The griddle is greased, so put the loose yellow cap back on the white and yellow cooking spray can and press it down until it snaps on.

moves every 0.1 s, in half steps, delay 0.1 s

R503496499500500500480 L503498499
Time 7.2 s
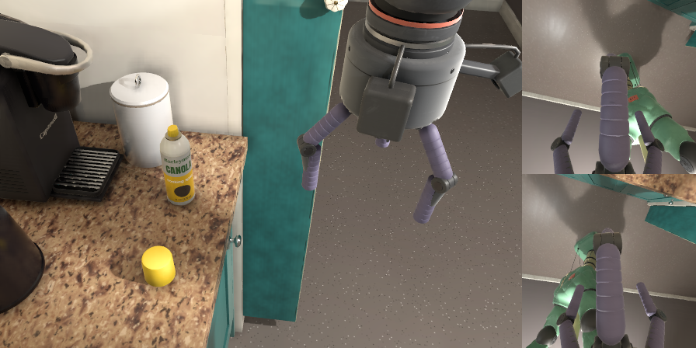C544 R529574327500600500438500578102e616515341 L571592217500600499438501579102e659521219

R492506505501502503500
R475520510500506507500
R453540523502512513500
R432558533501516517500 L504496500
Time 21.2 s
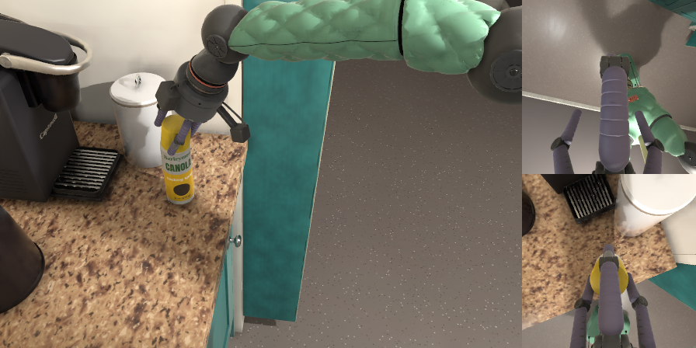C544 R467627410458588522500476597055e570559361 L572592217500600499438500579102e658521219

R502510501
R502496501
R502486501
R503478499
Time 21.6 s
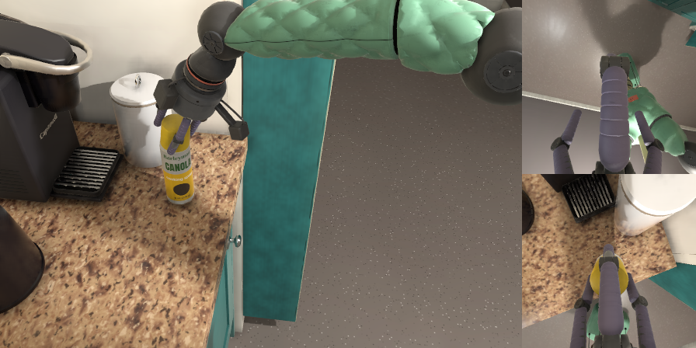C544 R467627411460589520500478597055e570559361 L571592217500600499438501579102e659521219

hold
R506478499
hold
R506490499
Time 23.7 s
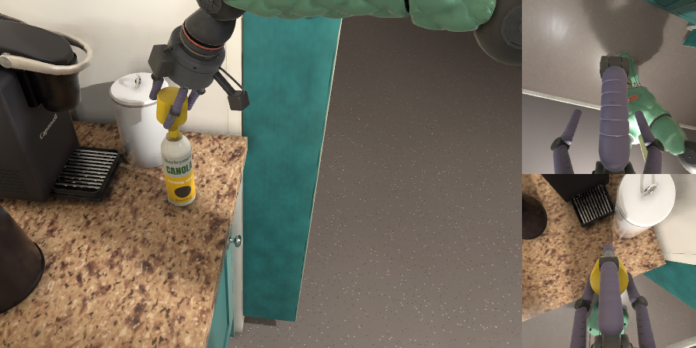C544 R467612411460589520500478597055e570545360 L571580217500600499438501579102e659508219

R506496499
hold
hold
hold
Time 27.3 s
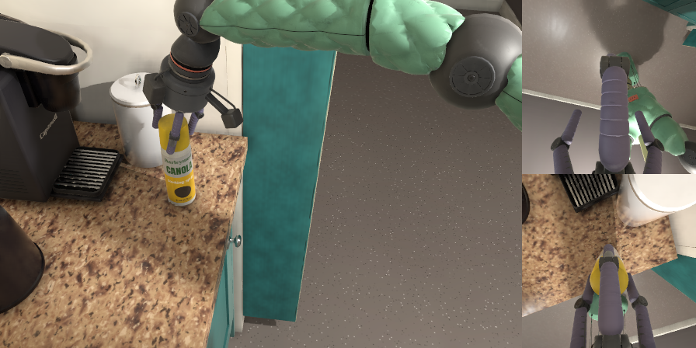C544 R467626409472595514497485599055e562561362 L571579217500600499438501579102e659508219

R506528499
R504530498
R504534498
hold
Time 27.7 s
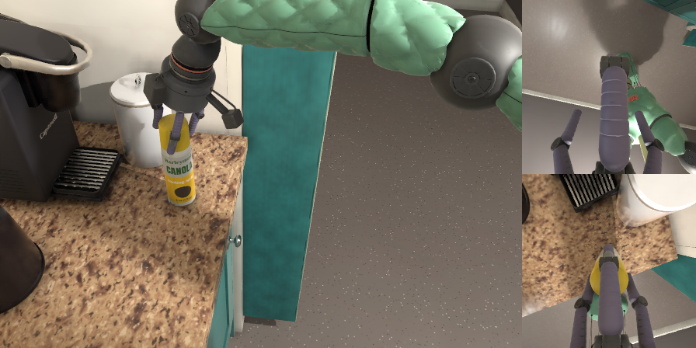C544 R467626409472595514497485599055e562562362 L571579217500600499438501579102e659508219

hold
hold
R504518498
R506504499499500497521
R506500499
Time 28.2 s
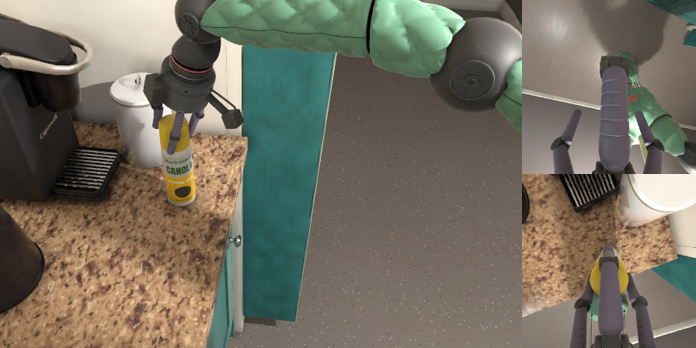C544 R467626409472595514497485599055e562562362 L571579217500600499438501579102e659508219

hold
hold
hold
hold
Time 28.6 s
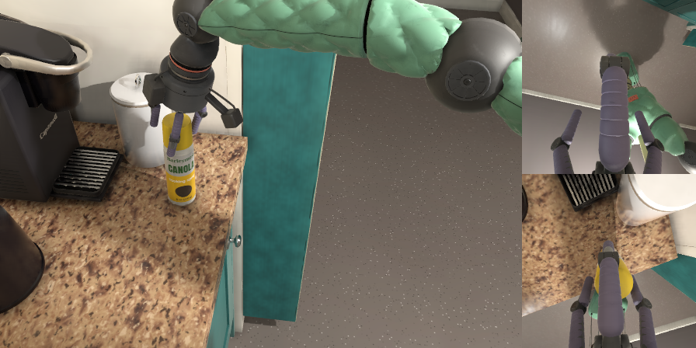C544 R467626409473595514497485599076e562562362 L571579217500600499438501579102e659508219

R505492496
R508476495
R513454494
R520428491
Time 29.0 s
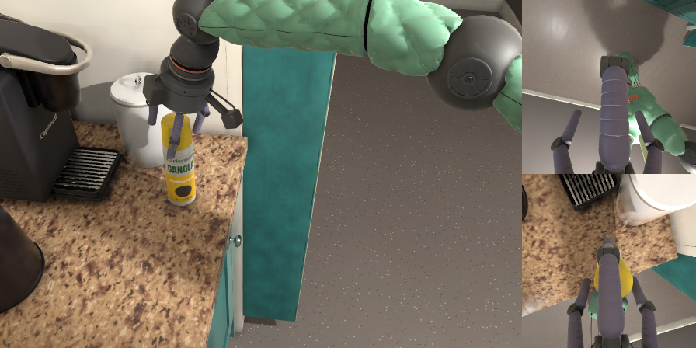C544 R467625409473595514497485599076e563560361 L571579217500600499438501579102e659508219

R530412486
R544406478
R558410470
R562428468
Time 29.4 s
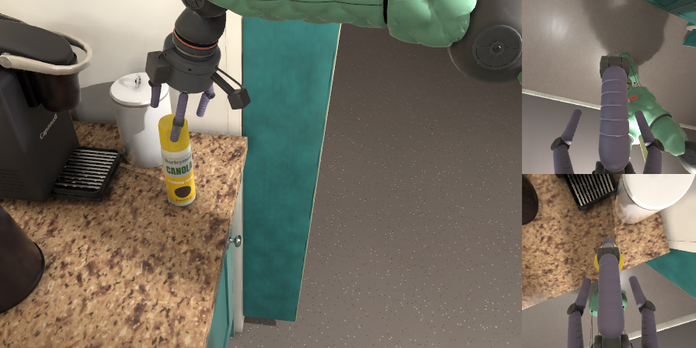C544 R471612407473595514497485599076e569545360 L571579217500600499438501579102e659508219

R558446470
R540468480
R523484489
hold
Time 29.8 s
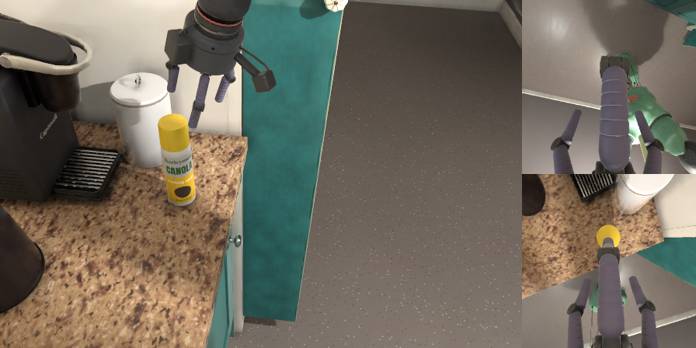C544 R479604402472595514497485599076e576535358 L571579217500600499438501579102e659508219

R506496499
hold
hold
hold
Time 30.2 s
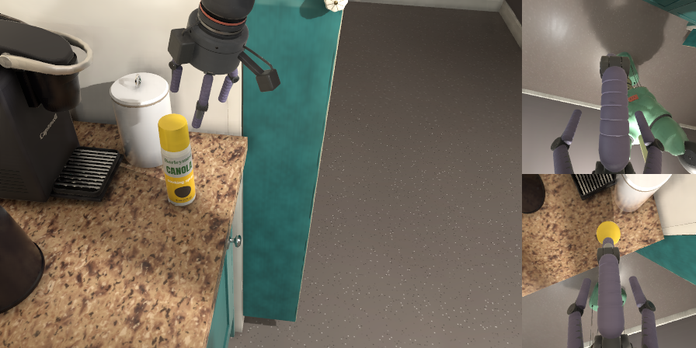C544 R480604402473595514497485599076e576534358 L571579217500600499438501579102e659508219

hold
hold
R502496501
hold
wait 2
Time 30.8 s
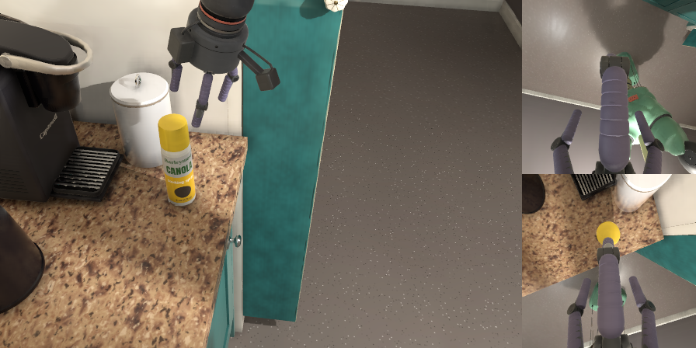C544 R480604402473595514497485599076e576535358 L571579217500600499438501579102e659508219

hold
hold
hold
hold
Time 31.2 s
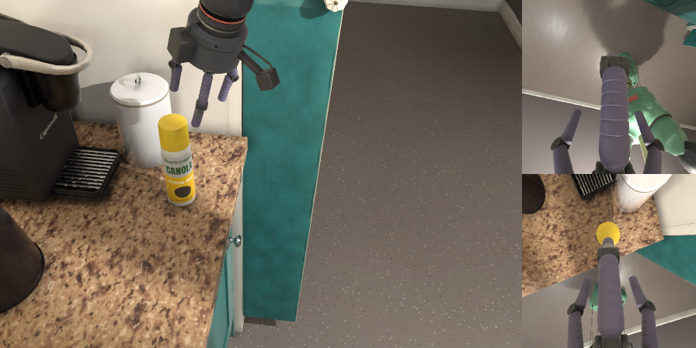C544 R480604402473595514497485599076e576535358 L571579217500600499438501579102e659508219

hold
hold
hold
hold
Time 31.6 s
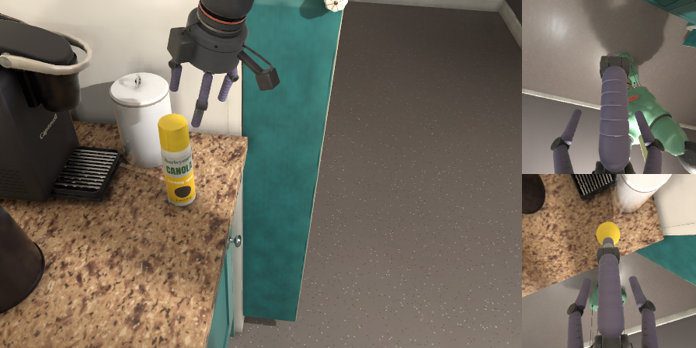C544 R480604402473595514497485599076e576535358 L571579217500600499438501579102e659508219

done
